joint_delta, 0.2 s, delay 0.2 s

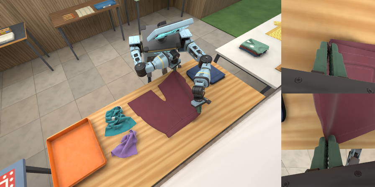R joints 124 -1 -79 108 96 -89 79, 319 113 937, -8 17 -98, 51 -84 -19, 4. L joints 123 20 -95 55 70 -72 60, 757 221 871, 42 16 -89, 36 -93 0, 6. Torso joints 337. Base. Camera 1198 -231 1874, -57 -1 -82, 9 99 -8

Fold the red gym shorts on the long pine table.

R498589581522560487448496 L509501505511492506482501 B500500500
